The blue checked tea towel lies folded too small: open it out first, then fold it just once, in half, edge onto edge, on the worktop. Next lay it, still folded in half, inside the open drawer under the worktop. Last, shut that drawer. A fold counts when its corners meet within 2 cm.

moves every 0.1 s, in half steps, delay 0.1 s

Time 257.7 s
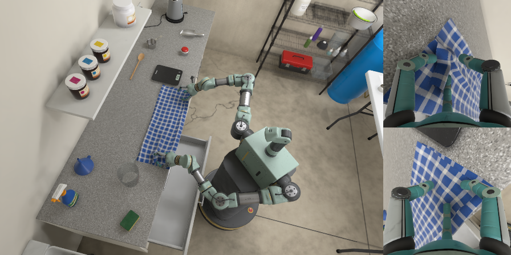C559 R518852531435574518572567481060t500462646i534519646m467518646e624789515 L482853400423554532449416519051t500535647i528485646m470484646e572823326

R469498501m500501501 L469500499i502496501
R471498501i501503501e471510507 L473500500502502508500
R482500500m499501501 Li502495501
R490500500i500502501 L491498498i502495501
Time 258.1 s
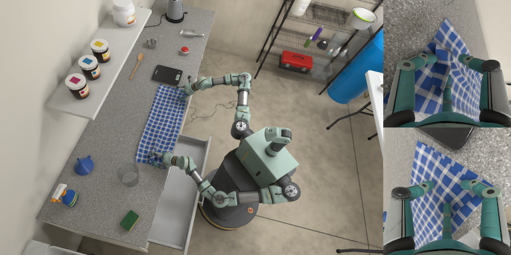C559 R512852531435574518572567481060t500462646i534519647m468519647e619789516 L476852400421551535453414518051t500535647i528484646m471484647e572823329

Ri500502501 Lm500498500
Rm499502500 L500494498i503496501
L500492500m500498500
Rm499502500 L502488500
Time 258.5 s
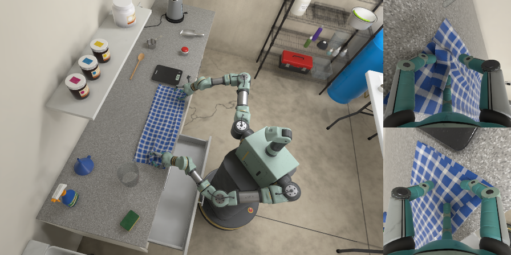C559 R511852532435574518572567481059t500462646i533519647m468518647e618790516 L476852400421550535453414518052t500535647i529483646m471483647e572822329

L502490500i502497501
Lm500501500
Ri500503500 Li500501500
Li499503500
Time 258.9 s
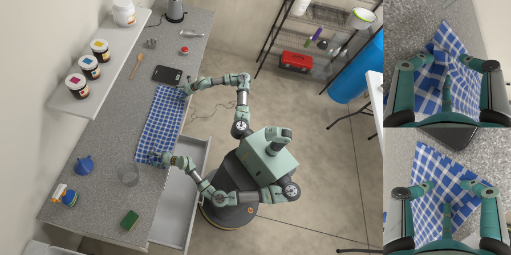C559 R511852532435574518572567481059t500462646i533518647m468519646e618790516 L475851400421550535453414518055t500535647i531480647m471482647e572822329

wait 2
Ri500504500
Rm498503500 L506498501t500495500i495503500m504503500
L515500503498498499500m505503500
Rm498503501 L524504505496496499500t500495500i494503500m505503500
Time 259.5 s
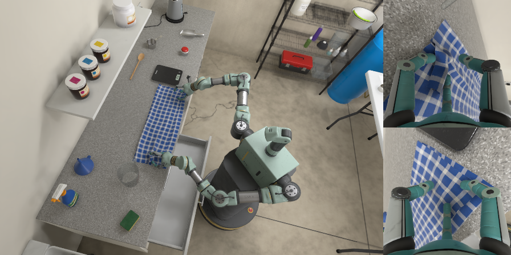C559 R511852532435574518572567481059t500462646i533519646m467519646e618790516 L475851400421550535453413518051t500533647i529483647m472483647e572822329

L524504505t500495500i494503500m505503500
L517504502t500495500i494503500m505503500
Ri500503501 L508504500t500495500i494504500m505503500
L506502499t500495500i494504499m505503500
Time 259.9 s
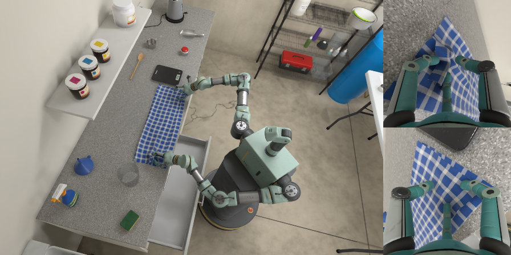C559 R511852532435574518572567481060t500462646i533519646m467519646e618790516 L479852401420551532453414519036t500526647i522487647m478487647e572823329

L506502499t500495500i494504499m505503500
Ri501503501 L506502499t500495500i494503500m505503500
Lt500495500i495503500m505503500
L504502499t500495500i495503500m505503500
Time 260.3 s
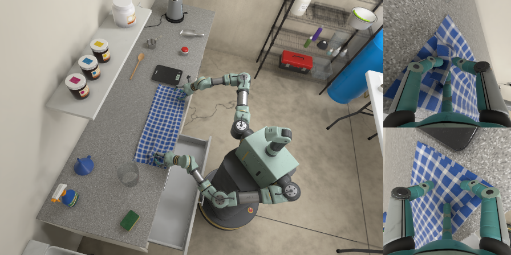C559 R511852532435574518572567481059t500462646i533519647m467519647e618790516 L479853401420551532452414519022t500520647i515491647m484490647e572824328

L504500499t500495500i495503500m505503500
L506502499t500495500i495503500m505503500
Lt500495500i495503500m506503500
Lt500495500i494503499m506504499
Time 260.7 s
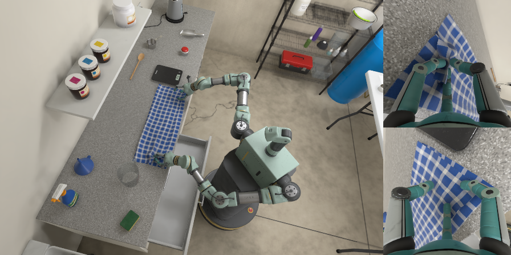C559 R511852532435574518572567481059t500462646i533519647m467519647e618790516 L479854401420551532452414519009t500514647i510495647m489493647e573825328

Lt500494500i493503499m507504499
Ri501503500 Lt500494500i493503499m507504499
Lt500493499i496501498m508504498
Lt500491496i488506494m512506494
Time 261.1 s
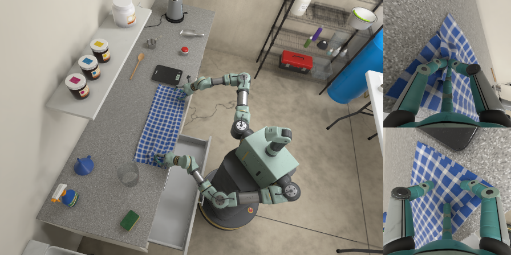C559 R511852532435574518572567481059t500462646i533519647m467519647e618790516 L480854400420551532453414519004t500510648i508496649m491496649e573825328

Lt500480489i474514482m526514482
Lt500471480i463521468m536520468
Lt500468477i460522463m539521463
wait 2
L506476499497496497500
L510456498496494493500
L518438496496490491500
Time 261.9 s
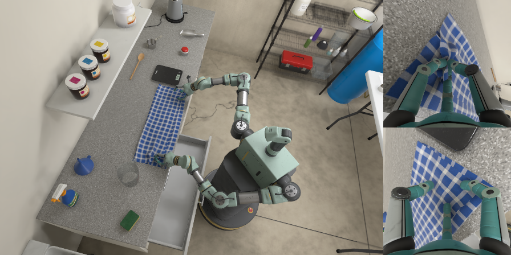C559 R511852532435574518572567481059t500462646i533519646m467519647e618790516 L480854400421552532452414519001t500509648i509496649m493497649e573824328

L525442494496490491500
Ri501503501 L535460490496490491500
L540484488496492493500
L540506488498492492500
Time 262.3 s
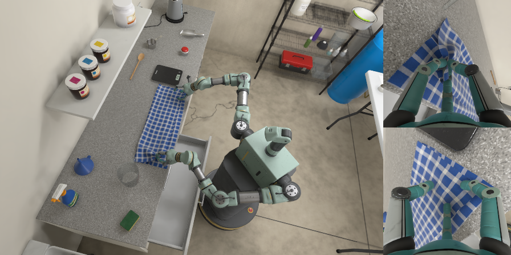C559 R511852532435574518572567481059t500462646i533519647m467519647e618790516 L484845399422557526446418518001t500509648i509496649m493497649e571818327

L535520492499492494500e507524496
Ri502503500 L527528494499490494500
L521530495499490494500
L514520497499492494500
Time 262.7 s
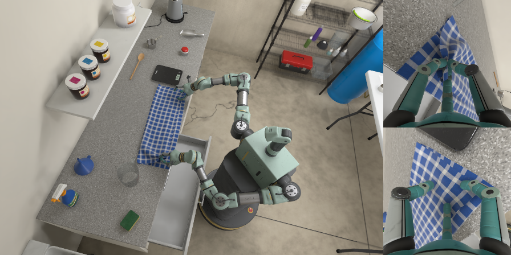C559 R511852532435574518572567481060t500462646i533519647m467519647e618790516 L489847398423560522443420517001t500509648i509496649m493497649e572821326

hold
L504500499
Ri501503501
hold
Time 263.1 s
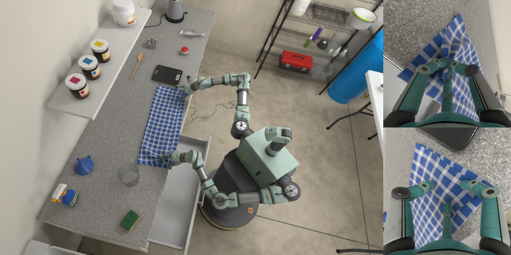C559 R511852532435574518572567481060t500462646i533519647m467519647e618790516 L490851397424562519440421515001t500509648i509496649m493497649e572823326

hold
L516500498500496498500
L526500498499494496500
L536504496499492496500
L535506494499492496500
L531510493
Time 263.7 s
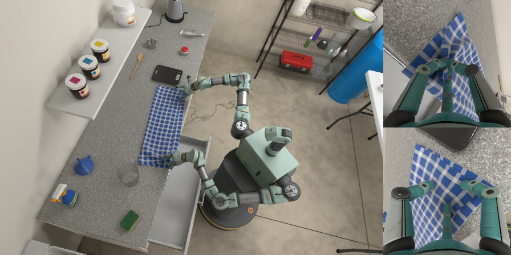C559 R511852532435574518572567481060t500462646i533519647m467519647e618790516 L493851397424563517439422514001t500509648i509496649m493497649e572823326

L525510494
L518508496500498498500
hold
Rm498503500
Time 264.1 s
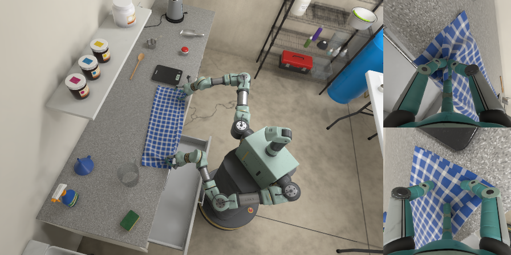C559 R511852532435574518572567481060t500462646i533519647m467519647e618790516 L497853396424564515437423513001t500509648i509496649m493497649e573826325

hold
hold
hold
hold
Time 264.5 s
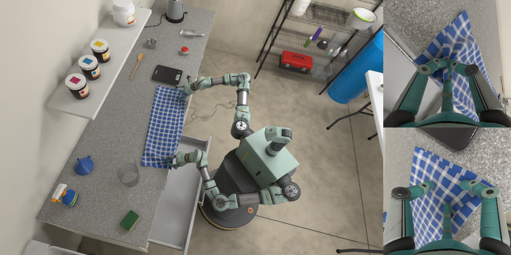C559 R511852532435574518572567481060t500462646i533519647m467519646e618790516 L498853396425564515437423512001t500509648i509496649m493497649e573826325

R506486492t500504500i497499500m502500500 L490478502501506506500
R510470481500496500500t500512500i490494500m510495500 L476460504502512510500
R522452454500490500500t500512500i489494500m510494500e521472493 L464444504504516516500
R534444424500482500500t500512500i489493500m510494500e537466489 L462438505504518518500
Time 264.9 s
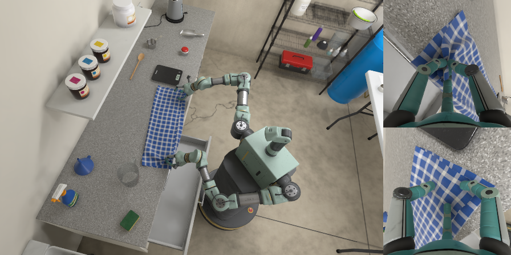C559 R512851531435574518572567481053t500467647i530518647m469518646e618789516 L496851396424563517439422513001t500509648i509496649m493497649e573825324

R535448397500476500500t500512500i489493500m510494500e538468489 L462440505507518519500
R530458384500472498500t500505500i495497500m510494500e522470491 L461440507507518521500
R516474375499472496500t500505500i495497500m504497500e497480497 L457446508507518523500
R503488372499470494500i497498500m504497500e476484502 L453448511510518524500
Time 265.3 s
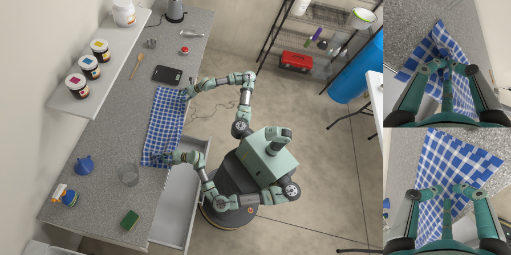C559 R516843516434574510574567490024t500482647i517510647m482511647e624783514 L489841398420554526449416517001t500509648i508496649m493498649e572820322

R494494370501470494500t500505498i493496497m505497497e458488506 L449450512510518526500
R490498369501470494500t500501500i498499500m502499500e447490508 L448452514513518528500
R490498369501470494500e436492509 L450454514513518528500
R490498369501472494500e429496511 L454456513513518528500
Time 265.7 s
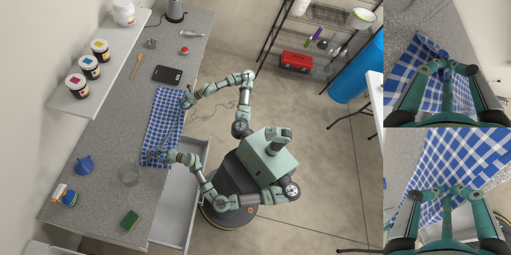C559 R516842495436577499577564503013t500485646i512507646m487508645e620781514 L480833400417541537463409517001t500509648i508496649m493498649e571818322

R492500370501472494500e420498509 L467468510509514520500
R492500370501472494500e409500505 L485480506
R490500371501470494500e400502503
R490498371501470494500e393508500
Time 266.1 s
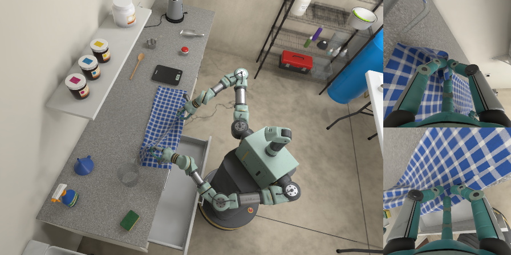C559 R514842473440579490578561516016t500484647i514508647m486508647e608780516 L473827402416528547475404514001t500509648i508496649m493498649e571817324

R488500369499472494500e381514493
R486502370499474494500e374522489
R480506371499476496500e361534475
R476506372500478498500
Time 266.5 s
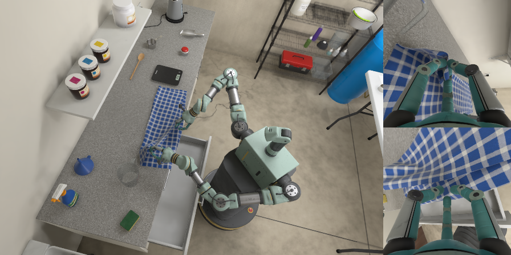C559 R511843451445581480576558528016t500484647i514508647m486508647e589781515 L473827402416528547476404514001t500509648i508496649m493498649e571817323

R472508373500480500500
R470510373500482500500
R470512373500482500500
R472510379500484500500
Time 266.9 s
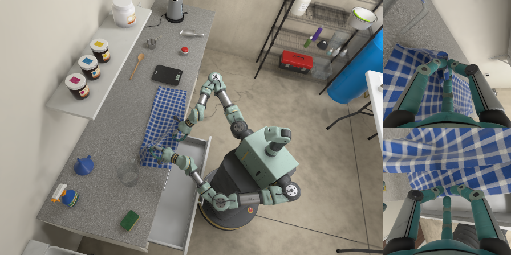C559 R507844430449582474573557538016t500484647i514508647m486508647e565789509 L473827403416528547476404514001t500509648i508496649m493498649e571817323

R480506414500488500500
R491500453
hold
hold
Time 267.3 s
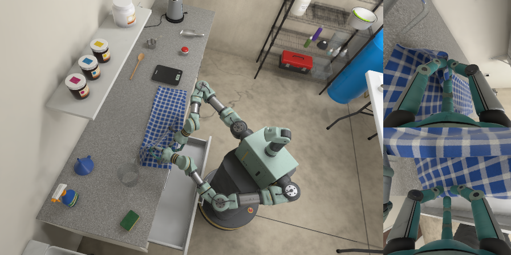C559 R502846413452582470570557543016t500484647i514508647m486508647e548797499 L473827402416528547476404514001t500509648i508496649m493498649e571817323

R504496501
hold
hold
R496514491492492510500 L501490498
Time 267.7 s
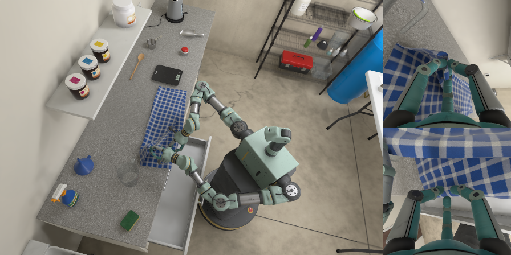C559 R502846413451582470570557543016t500484647i514508647m486508647e548798499 L474827403416528547476404514001t500509648i508496649m493498649e571817323

R492528481486484520500 L504482499
R491538478483480525500 L504474499
R495536479485480522500 L506474501
R499530486489486515500 L504480499
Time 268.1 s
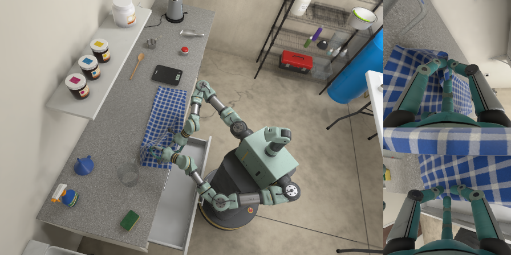C559 R501850411447576462562565544016t500484647i514508647m486508647e550797500 L473825402416528547476404514001t500509648i508496649m493498649e571816323

R498524492
R491514498
R480504501
R472500504
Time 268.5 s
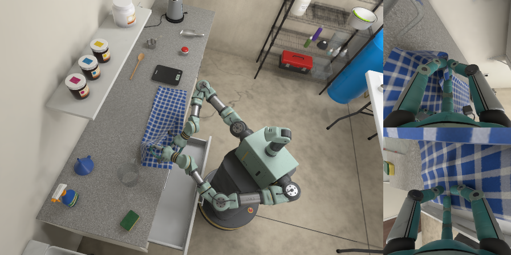C559 R499854409445571456555571544015t500484647i513507647m486507646e551798501 L473823402416528547476404514001t500509648i508496649m493498649e570814323

R468500503i501502500
R466498504
R466498504
R466498506i502502501m500502501
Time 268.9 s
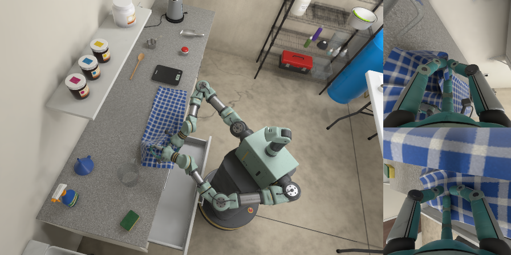C559 R494855410445571455555571544014t500484647i512507646m486506646e550798501 L473823402416528547476404514001t500509648i508496649m493498649e570814323

R468498505i503502501m500503501
R478498503i503503501
hold
Ri502503502m500503501
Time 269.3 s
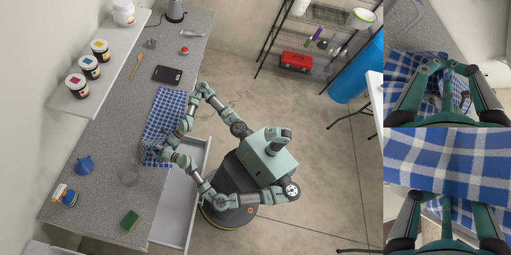C559 R489855411445571455555571544015t500484647i513507646m486507646e549799500 L473823402416528547476404514001t500509648i508496649m493498649e570814323

Rm500503501
Ri502502502
Rm500503501
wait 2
Ri502503501
hold
R507492496500498502500m499503501 L503490495
R516480490499496502500 L502482491
R528474481495490505500 L502480489
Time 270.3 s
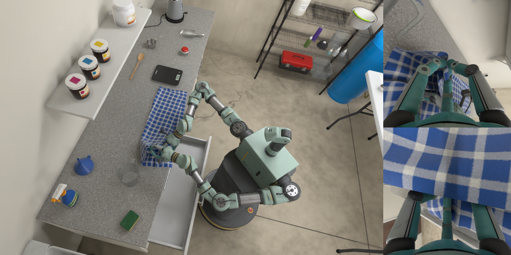C559 R489854411445570455554571545016t500484647i515509647m487508647e549799500 L473823402416528547476404514001t500509648i508496649m493498649e570814323

R538474470490486509500i501500500m499501500 L502484491
R541482464489482513500i499498499m500498499
R540488460489482513500
R531498456492486510500
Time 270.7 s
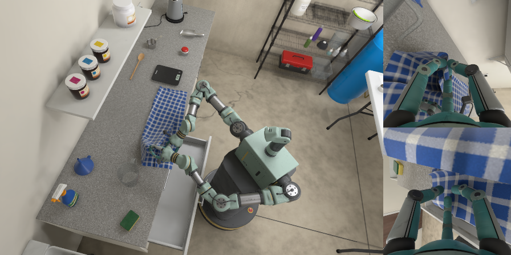C559 R494851406445565448547576545017t500484647i515509647m486509647e551797501 L473821401416528547476404514001t500509648i508496649m493498649e570812322

R522506454i499499500
R515514458497496503500
R508516471
R505516485
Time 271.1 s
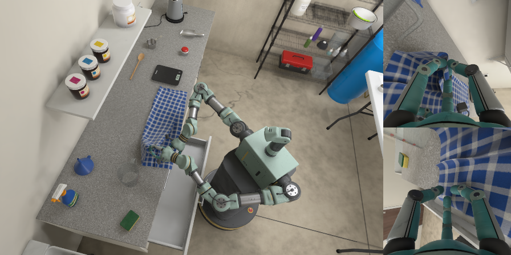C559 R497852398446562443542579545016t500484647i514508647m486508647e547801498 L473821401416528547476404514001t500509648i508496649m493498649e570812322

R503514495500500500500
R498510499
R489504498
R481500496
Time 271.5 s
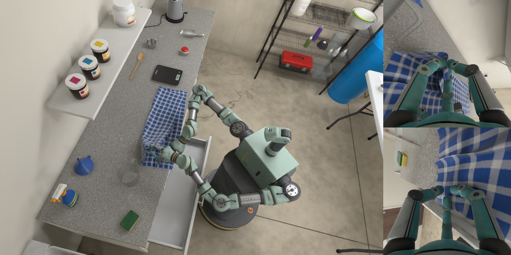C559 R497855397446561443542579545015t500484647i514507647m486507646e546802497 L473821401416528547476404514001t500509648i508496649m493498649e570812322

R474500496
R470500497i501502500
R472500496m500502501
R472498496
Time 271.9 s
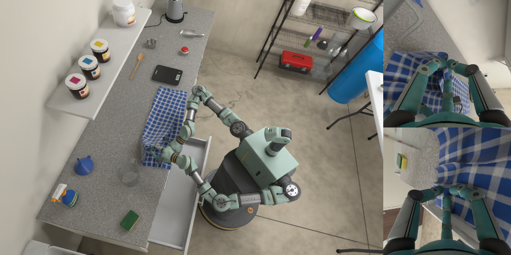C559 R493855397446562443542579545014t500484647i513506646m486506646e545803496 L473821401416528547476404514001t500509648i508496649m493498649e570812322

R474498496i501503501m500503501
R481490498m500504501
R492478502i502503502
R514472517
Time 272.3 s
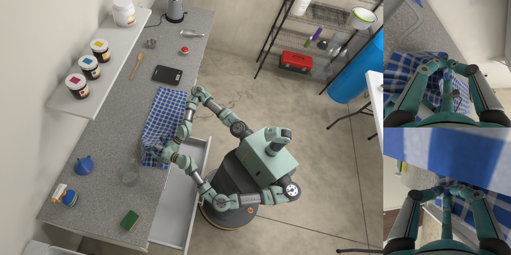C559 R488854396446562443542579545015t500484647i513508646m487508647e544804495 L473821401416528547476404514001t500509648i508496649m493498649e570812322

R535470537i501500500m499501500
R554476555m499499500
R562480563i499499500
R559486568i500499500e573450549
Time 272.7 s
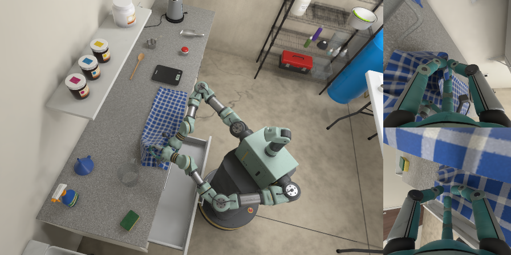C559 R493850403446562443542579545017t500484647i514509647m486509647e549799500 L473821401416528547476404514001t500509648i508496649m493498649e570812322

R551492570m500499500
R544498574
R541502577
R535502560
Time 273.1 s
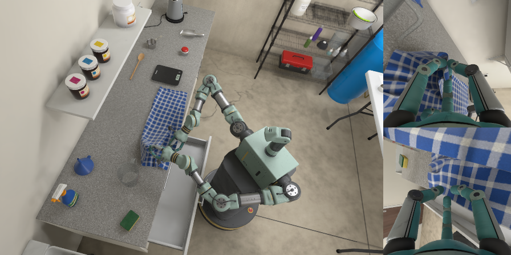C559 R502849415446561443542579545016t500484647i514508647m486508647e561791507 L473821401416528547476404514001t500509648i508496649m493498649e570812322

R522500534
hold
R502498501
hold
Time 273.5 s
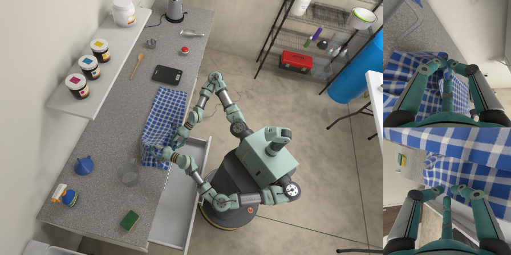C559 R505850421446561443542579545016t500484647i514508647m486508647e570785510 L473821401416528547476404514001t500509648i508496649m493498649e570812322

hold
hold
R514502505506510492500
R521510511513518487500
R526516514517524484500
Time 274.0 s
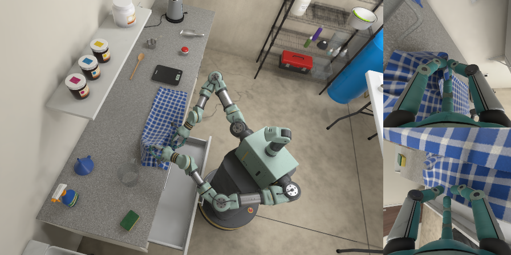C559 R505850421446562443543578545016t500484647i514508647m486508647e570785510 L473821401416528547476404514001t500509648i508496649m493498649e570812322

R524518513515520484500 L506498499
R516516507510514489500 L520506497497494495500
R509516504 L538514495495490487500
L552520492492486481500
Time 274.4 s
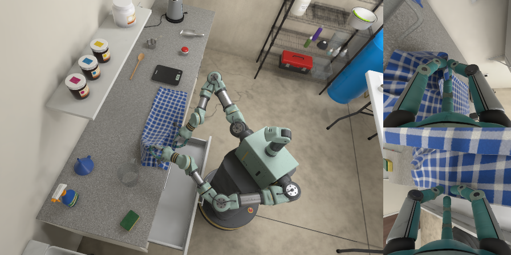C559 R508853424446571455555570545016t500484647i514508647m486508647e568785510 L473821401416528546475404514001t500509648i508496649m493498649e570813322

L555524491491486480500
R504500499i500501500 L553526492491484480500
Ri500502501 L552530492491486480500
L548534493491486480500
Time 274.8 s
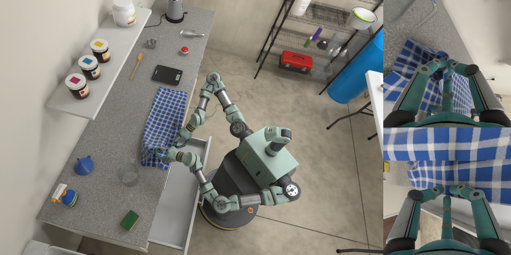C559 R509855424446572457556569545016t500484647i514506646m486508647e567786509 L482826399416539538464408516001t500509648i508496649m493498649e571813320

Ri500503501 L544538494492486481500e501514512
L540542495494486483500
Ri501504501 L536544496494488485500
L532546495495490487500
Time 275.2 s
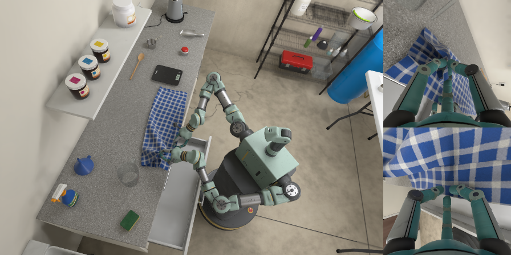C559 R509855424446572457556569545015t500484647i513506646m486508647e567786509 L489833398418550529453413517001t500508648i508496649m493498649e571815320

Ri501505501 L528548496495490487500
L522546497495490489500
Ri501506501 L516540498498492490500
L508534500498494492500
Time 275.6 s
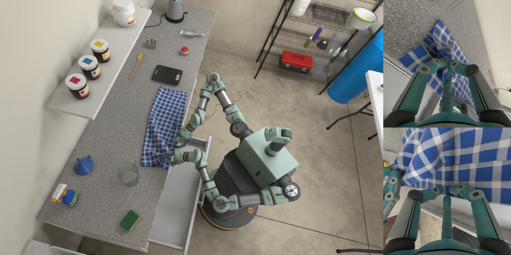C559 R509855424446572457556569545015t500484647i514506646m486508647e567786509 L493841397421557523445418516001t500508648i508496649m493498649e572819322

L504532499499496494500
Ri501506502 L502530501499496496500
L500530500499496496500
L499528502499496496500
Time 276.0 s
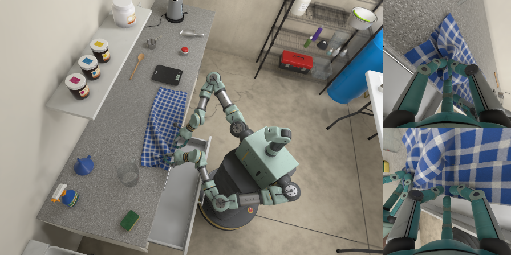C559 R509855424446572457556569545015t500484647i513507646m486508647e567786509 L494847397423560520442420515001t500508648i508496649m493498649e572821323

Ri501507502 L499526502
L500518502
hold
Ri502507502
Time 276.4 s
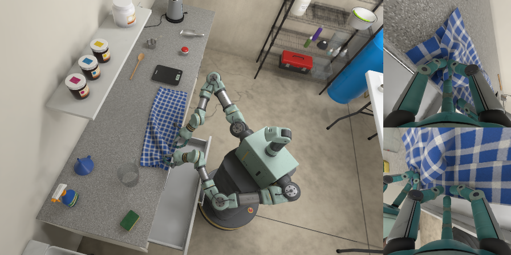C559 R509855424446572457556569545015t500484647i513507646m486508647e567786509 L493852398423562518440421514001t500508648i508496649m493498649e572823325

hold
Ri502508502
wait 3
Ri502508502
hold
Ri502509502
L503490493
L502478483
L501472471
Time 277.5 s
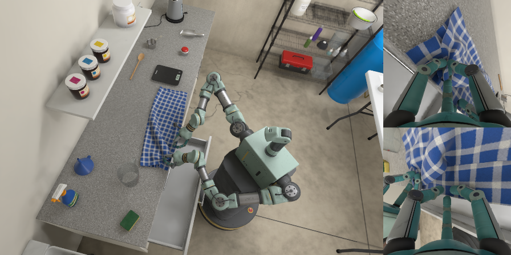C559 R508855424446572457556569545016t500484647i513507646m486508647e567786509 L493852397423562518440421514001t500508648i508496649m493498649e572823325

Ri503509502 L499474461
L498484455
L497490453
L498498455
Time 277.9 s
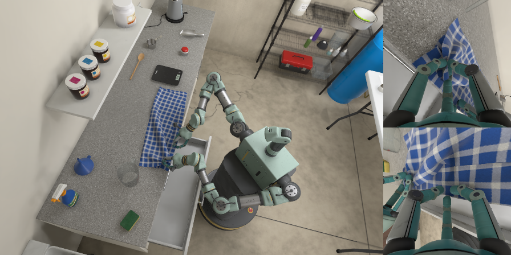C559 R509854424446572457556569545016t500484647i514508646m486508647e567786509 L493849391423562518440421514001t500508648i508496649m493498649e572821320

L498504455
L498510466
L499514480
L501514496
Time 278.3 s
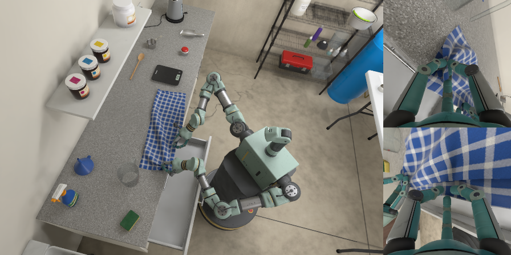C559 R509854424446572457556569545016t500484647i514508646m486508647e567786509 L492850384423562518440421514001t500508648i508496649m493498649e574821314

Ri502509502 L503514505
L504512509
L505510511
L504506507
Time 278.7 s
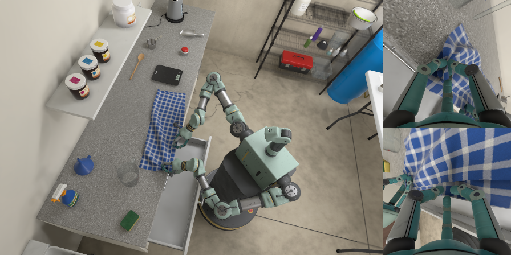C559 R509854424446572457556569545016t500484647i514508646m486508647e567786509 L492853385423562518440421514001t500508648i508496649m493498649e574823315

hold
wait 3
L504498501
L507488503
L512478505
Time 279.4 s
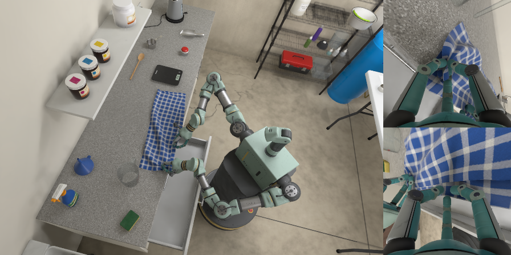C559 R509854424446572457556569545016t500484647i514508646m486508647e567786509 L492853386423561518440421514001t500508648i508496649m493498649e574824315

Ri503509503 L520476506
L530480503
L535490500e506514492
L537496500e506516492
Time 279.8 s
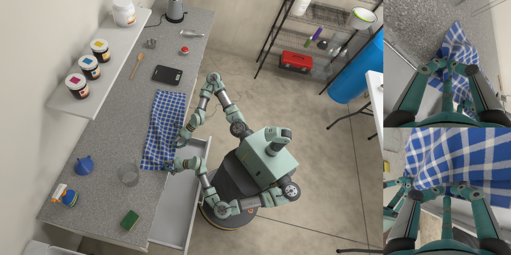C559 R509854424446572457556569545016t500484647i514508647m486508647e567786509 L495850387423561518440421514001t500508648i508496649m493498649e574823315

L529504499
L521510501
L511514504
L507514504
